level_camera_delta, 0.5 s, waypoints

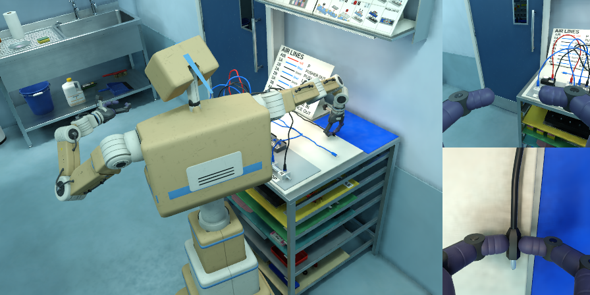R 436 1139 1625, -8 99 12, 84 0 55, 8, tips 0 -15 129, 0 10 129. L -506 780 1486, 48 9 87, 88 0 -48, 40, tips 0 29 130, 0 -28 131. Base. Camera 1157, -6 58 81, 99 10 0

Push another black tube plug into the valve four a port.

R481452508512499508492t500506497i500491496 L500500500500500500499t500500500i500500500 B500500500
